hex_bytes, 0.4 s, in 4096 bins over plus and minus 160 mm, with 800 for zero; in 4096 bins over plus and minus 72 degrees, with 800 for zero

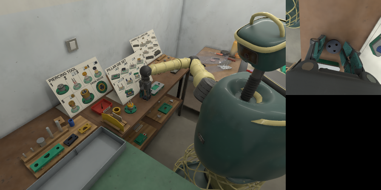R 23 847 1023, 0 100 0, -80 0 60, 56. Base. Camera 866, 0 63 78, 100 0 0

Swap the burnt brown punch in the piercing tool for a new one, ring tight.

7FC8037FC800800800B0F800800800
